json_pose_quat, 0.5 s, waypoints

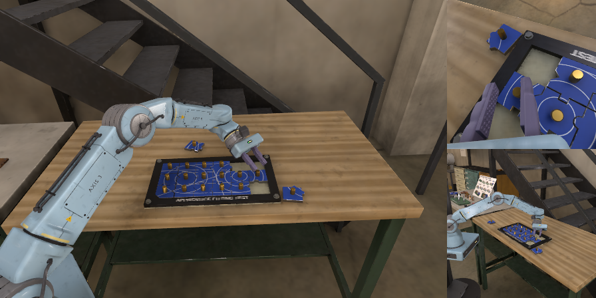R 704 -7 55, -2 -86 -51, -100 3 -1, 30. Base. Camera 178 -485 594, 54 63 -56, 75 -66 -3
{"arm": {"position": [0.704, -0.007, 0.055], "rotation": [0.352, 0.604, -0.626, 0.345], "gripper": 0.030}, "base": [0.000, 0.000, 0.000]}

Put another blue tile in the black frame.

{"arm": {"position": [0.688, 0.132, 0.063], "rotation": [0.193, 0.628, -0.735, 0.169]}}
